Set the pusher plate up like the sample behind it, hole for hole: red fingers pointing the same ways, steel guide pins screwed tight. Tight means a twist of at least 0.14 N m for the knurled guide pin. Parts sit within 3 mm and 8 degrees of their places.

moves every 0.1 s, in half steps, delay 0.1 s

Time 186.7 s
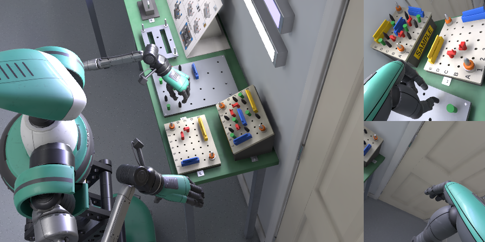C558 R479835389500600500599500514096t515488623i521606624m504606625r487607622l472604602e422810309 L476906523503600498410504544009t515470624i515436625m506457573r490460566l479461559e371871533

hold
hold
L501512498
L501524498
L500532500
L500532500t500498500i500502500
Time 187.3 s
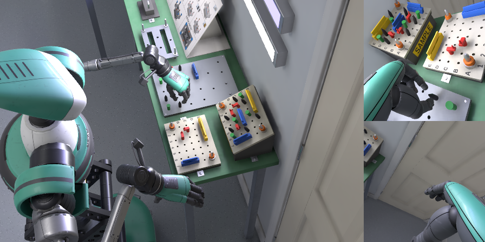C558 R479835389500600500599500514096t515488623i521606624m504606625r487607622l472604602e422810309 L476909524503600499410503544009t515470624i515436625m507457574r490460566l479461559e371872532

L500528500t500495500i501504500
L500520500i501505500
L500510500t499496500i500505500
Lt500496500i500504500
Lt500499500i500502500
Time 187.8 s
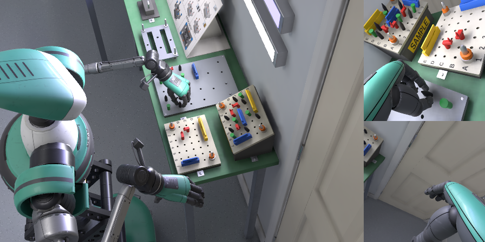C558 R479835389500600500599500514096t515488623i521606624m504606625r487607622l472604602e422810309 L476915524503600499410503544002t515466624i516440626m506456574r490460566l479461559e371873531

Lt501496499i501504499m500500499r500500499
L500498500t501494498i501506498m500500497r500500497l501500497
L500488500t501493498i501508498
L500472500t500493498m500500497r500500497
L500454497m500500497r500500497l500500498
L503444490m500500497r500500497l500500498
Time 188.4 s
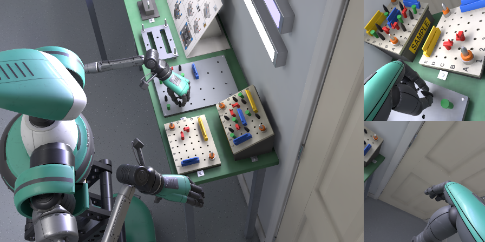C558 R479835389500600500599500514096t515488623i521606624m504606625r487607622l472604602e422810309 L476913524503600499410503544000t515465624i516442626m507456571r490460563l479461557e371872532

L511448463m500500497r500500497l500500498
L519460432
L525478401t501493498m500500497r500499498l500499498e537522478
L530490385e544530466
L531496377e550532458
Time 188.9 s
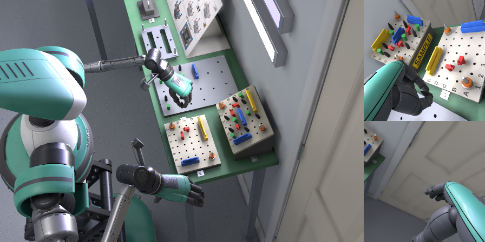C558 R479835389500600500599500514096t515488623i521606624m504606625r487607622l472604602e422810309 L479902512503600499410503544001t515465624i516442626m507456567r490460559l479460554e376873532

L531498377r499499499l500499500
L531504377
L531510380
L527520395
L523530414
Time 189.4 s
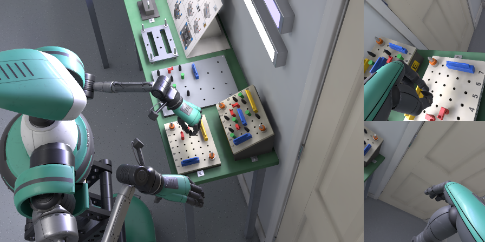C558 R479835389500600500599500514096t515488623i521606624m504606625r487607622l472604602e422810309 L487903481503600499410503544001t515465624i516442626m507456565r490459558l478459553e389880519

L513534447
L504530475
L499518494
hold
hold
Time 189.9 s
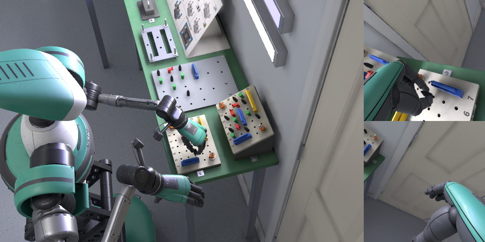C558 R479835389500600500599500514096t515488623i521606624m504606625r487607622l472604602e422810309 L490910468503600499410503544001t515465624i516442626m507456565r490459558l478459553e393883512

hold
L500500500
L500502500497500498500
L500504500495500496500
L499504502
L500504500
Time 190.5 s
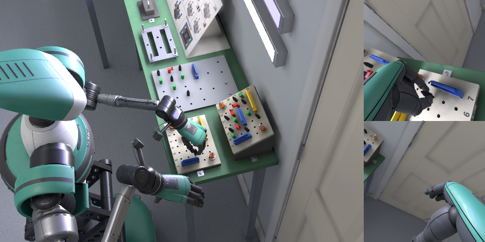C558 R479835389500600500599500514096t515488623i521606624m504606625r487607622l472604602e422810309 L490911468504600497410505544001t515465624i516442626m507456565r490459558l478459553e392883512

L500504500
L500504500
L500508500
L500510500
L498510499
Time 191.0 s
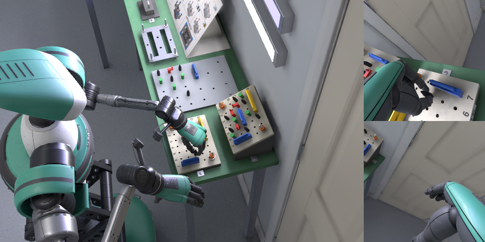C558 R479835389500600500599500514096t515488623i521606624m504606625r487607622l472604602e422810309 L490912468505600497410506544001t515465624i516442626m507456565r490459558l478459553e391883512

L500506500
hold
L500500500
hold
Lt501495499i501505498
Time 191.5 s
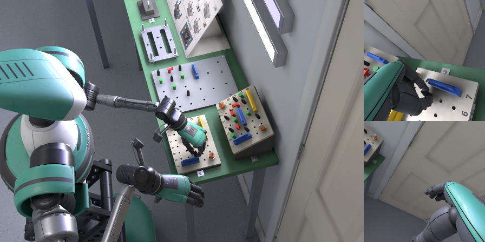C558 R479835389500600500599500514096t515488623i521606624m504606625r487607622l472604602e422810309 L490913468505600497410506544000t515465624i516442626m507456565r490459558l478459553e391883512

Lt500498500i500502500
L500500500500502500500t500501500i500499500
Lt500501500i500499500
Lt500502500i500498500
Lt500503500i499497500
L500496500t500505500i499494500m500500501r500500501l500500501
L500480500t500503500i499496500m500500505r500500503
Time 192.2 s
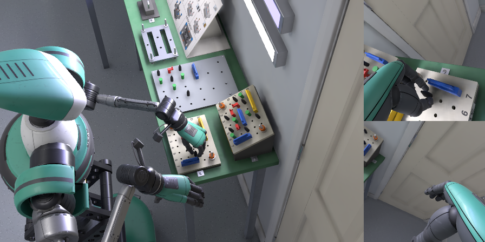C558 R479835389500600500599500514096t515488623i521606624m504606625r487607622l472604602e422810309 L490913468505600497411506544005t515468625i515439626m507456565r490459558l478459553e391883512

L499464502r500500504l500500502
L498454509r500500504l501502503
L495452519500496500500t500499500i500501500m500500502r500499503l501502503
L489464544500486500500m499500502r500500502l501501503
L483482568500474500500i500501499r500500502l501501502e464500511
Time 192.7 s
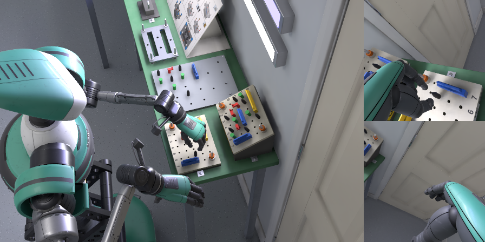C558 R479835389500600500599500514096t515488623i521606624m504606625r487607622l472604602e422810309 L490904471505600497410506542009t515470625i515436626m507456571r490458563l479461557e392882514

L477496586500456500500i500501499m500500502l500500502
L475498592502438501500m500500502
L476500595502428501500m500500502r500501501
L477500593502426501500
L477500593502426501500r500501501
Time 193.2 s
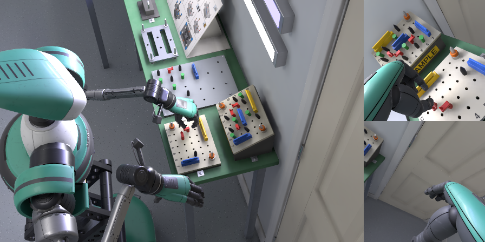C558 R479835389500600500599500514096t515488623i521606624m504606625r487607622l472604602e422810309 L484903493506600499400506497008t515469625i515437625m506457574r490459565l478461559e380883514

L477500593502424501500
L478500594502424501500
L478500594502424501500
L477500593502424501500
L477502593503424502500e524504488
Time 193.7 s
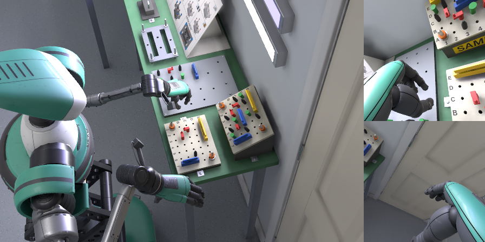C558 R479835389500600500599500514096t515488623i521606624m504606625r487607622l472604602e422810309 L478902517505600502423506437008t515469625i515437625m506457574r490460566l478461559e376886505

L478500591503424502500e531500509
L478500594502424501500e540498508
L478500594502424501500e548500496
L478500594502424501500e556500495
L478500594502426501500
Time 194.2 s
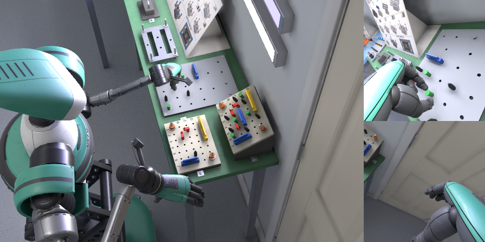C558 R479835389500600500599500514096t515488623i521606624m504606625r487607622l472604602e422810309 L472902541502600505478506403008t515469625i515437625m506457574r490460566l478461559e384886504

L478500594502428501500
L478504594502442501500
L479510587502456501500
L483518565502474501500
L491522538
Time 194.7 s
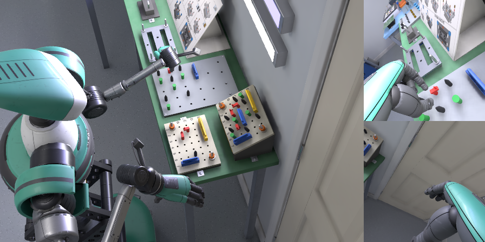C558 R479835389500600500599500514096t515488623i521606624m504606625r487607622l472604602e422810309 L466904564499600506528506404008t515469625i515437625m506457574r490460566l478461559e397884506

L495516516
L499506504
hold
hold
L500510500
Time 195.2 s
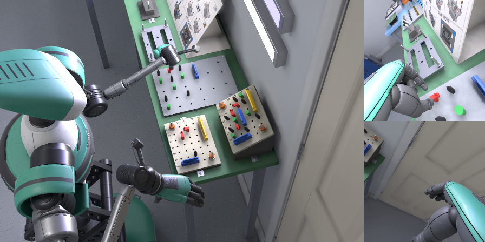C558 R479835389500600500599500514096t515488623i521606624m504606625r487607622l472604602e422810309 L466907567499600506530506405008t515469625i515437625m506457574r490460566l478461559e398884507

L500520500
L498526499
L500524500t500496499i500502500
L500520500t500494499i500504500
L500516500t500494500
